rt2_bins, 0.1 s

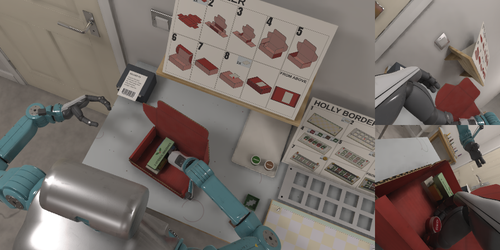R 397 -39 881, 32 -5 -95, 15 99 0, 44, tips 15 17 125, 21 76 126, 4 76 126. L 382 264 1041, -6 -100 -1, -100 6 0, 60, tips 15 -10 124, 21 -84 125, 4 -84 125. Base. Camera 9 -245 2281, 35 17 -92, 44 -90 0

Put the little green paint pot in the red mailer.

0 128 128 137 128 128 128 137 128 128 128 128 128 128 128 128 128 128 128 128 128 128 128 94 128 128 128 128 128 128 128 128 128 128 128 128
